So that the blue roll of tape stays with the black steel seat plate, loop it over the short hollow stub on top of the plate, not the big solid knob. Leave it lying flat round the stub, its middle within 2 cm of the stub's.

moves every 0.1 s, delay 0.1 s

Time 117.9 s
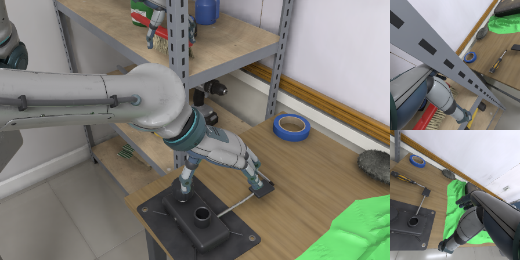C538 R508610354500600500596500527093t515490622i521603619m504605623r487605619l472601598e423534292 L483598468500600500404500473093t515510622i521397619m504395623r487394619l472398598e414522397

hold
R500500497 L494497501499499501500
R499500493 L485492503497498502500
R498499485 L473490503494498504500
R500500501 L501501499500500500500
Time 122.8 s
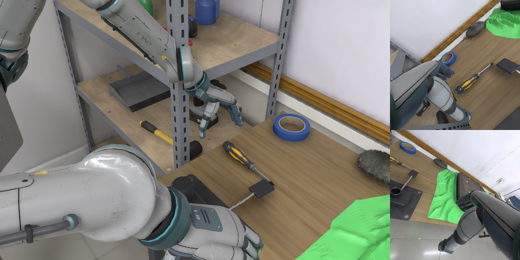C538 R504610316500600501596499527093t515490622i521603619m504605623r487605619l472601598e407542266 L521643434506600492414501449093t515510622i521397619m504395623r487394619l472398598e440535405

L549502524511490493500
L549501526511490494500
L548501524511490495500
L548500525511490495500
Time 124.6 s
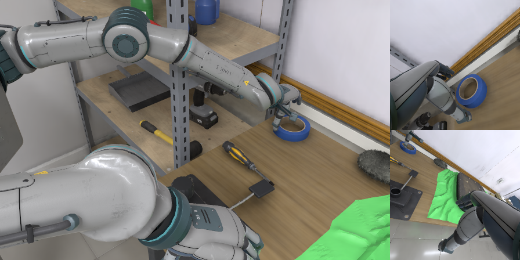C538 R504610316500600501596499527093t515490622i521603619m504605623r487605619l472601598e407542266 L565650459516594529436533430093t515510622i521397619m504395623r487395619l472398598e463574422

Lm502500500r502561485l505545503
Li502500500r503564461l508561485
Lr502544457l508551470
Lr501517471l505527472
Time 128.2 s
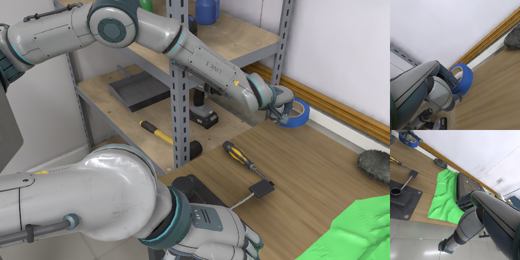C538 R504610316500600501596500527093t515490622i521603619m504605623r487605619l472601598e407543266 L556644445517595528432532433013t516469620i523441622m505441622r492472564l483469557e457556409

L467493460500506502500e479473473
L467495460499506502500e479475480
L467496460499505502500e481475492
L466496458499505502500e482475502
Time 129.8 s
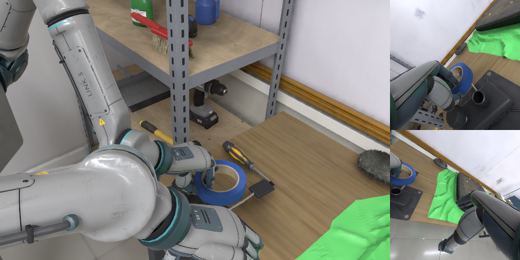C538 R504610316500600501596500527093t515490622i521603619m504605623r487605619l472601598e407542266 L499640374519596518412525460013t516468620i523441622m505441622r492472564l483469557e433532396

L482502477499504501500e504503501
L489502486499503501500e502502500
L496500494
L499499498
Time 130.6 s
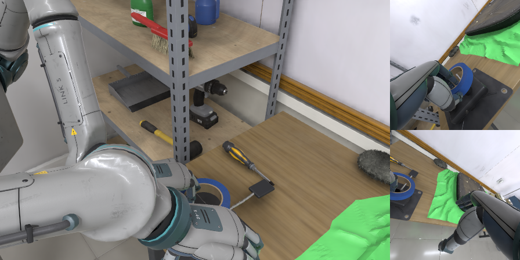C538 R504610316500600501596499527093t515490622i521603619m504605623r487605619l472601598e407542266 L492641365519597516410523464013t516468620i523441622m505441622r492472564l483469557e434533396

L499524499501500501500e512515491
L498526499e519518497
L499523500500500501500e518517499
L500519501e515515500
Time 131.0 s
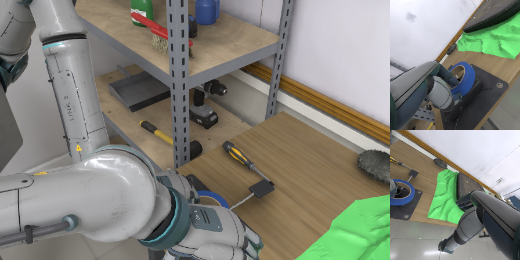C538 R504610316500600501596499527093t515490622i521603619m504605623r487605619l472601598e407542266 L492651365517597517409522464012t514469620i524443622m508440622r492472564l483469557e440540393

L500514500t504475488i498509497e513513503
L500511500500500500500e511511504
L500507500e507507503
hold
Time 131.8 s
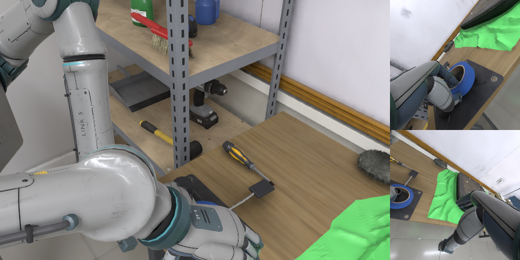C538 R504610316500600501596499527093t515490622i521603619m504605623r487605619l472601598e407542266 L492657365517597517409522464013t514469620i523442622m508440622r492472564l483470557e445545395

Lt500503500i500497501m501497500r500500501l500500501
Lt500505500i500495501m501495500r499500500
Lt500507501i500488501m500491500r499499505l500501504
Lt501505501m499493500r499499506l500499508
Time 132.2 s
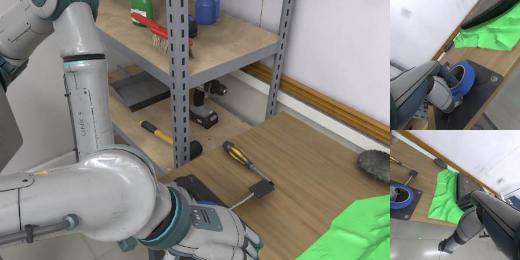C538 R504610316500600501596499527093t515490622i521603619m504605623r487605619l472601598e407542266 L492657365517597517409522464024t514474620i523436623m509434622r492472566l483470558e445545395

Lt501501501i500493500m498496500r500499505l500499507
Lr500499503l500499504
Li500501499m499499501r500499503l500498507
L500497500m499499501r500499503l500499506
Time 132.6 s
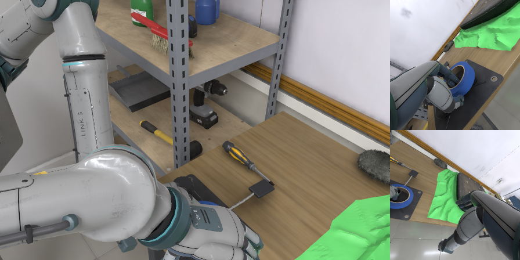C538 R504610316500600501596499527093t515490622i521603619m504605623r487605619l472601598e407542266 L492657365517597517409522464030t515475621i523430623m507431622r492470573l482469565e445545395

L500487500r500499503l500499506
L500476500r500499503l500499502
L499462501l500499502e488477520
L498452503e484473527
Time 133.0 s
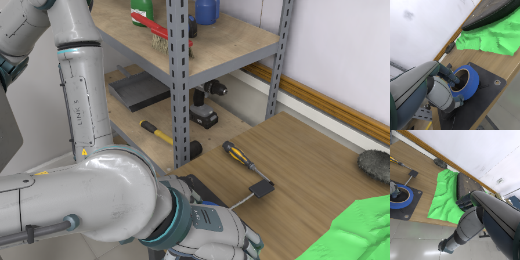C538 R504611316500600501596499527093t515490622i521603619m504605623r487605619l472601598e407542266 L492647365517597517409522464030t515475621i523431623m506430623r492469577l482468570e442538399

L493451506e480472528
L488457510e478475527
L485470513
L485482513
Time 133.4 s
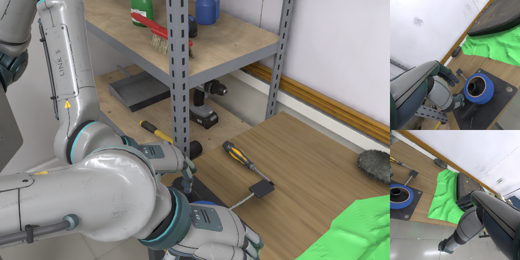C538 R504610316500600501596499527093t515490622i521603619m504605623r487605619l472601598e407543266 L487629369517597516409522465030t515475621i523431623m506430623r492469578l481468570e432528411

L491492508
L497498503
hold
hold
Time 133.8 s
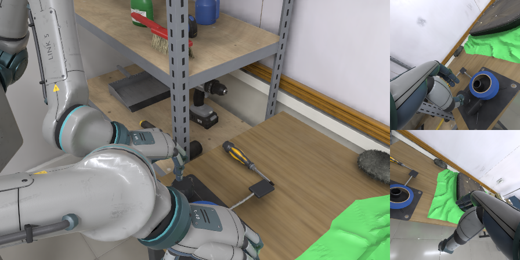C538 R504610316500600501596499527093t515490622i521603619m504605623r487605619l472601598e407542266 L485627371517597517409522464030t515475621i523431623m506430623r492469578l481468570e430526413

hold
hold
hold
hold
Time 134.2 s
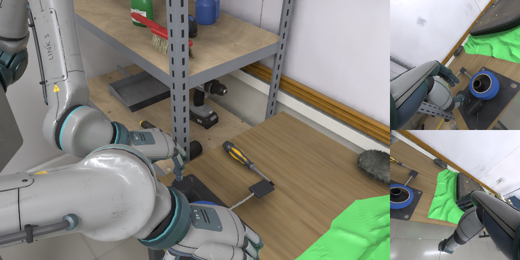C538 R504610316500600501596499527093t515490622i521603619m504605623r487605619l472601598e407542266 L485627371517597517409522464030t515475621i523431623m506430623r492469578l481468570e430526413

hold
hold
hold
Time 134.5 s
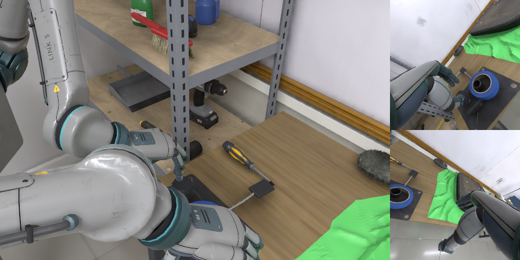C538 R504610316500600501596499527093t515490622i521603619m504605623r487605619l472601598e407542266 L485627371517597517409522464030t515475621i523431623m506430623r492469578l481468570e430526413

hold
hold
hold
hold
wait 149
done
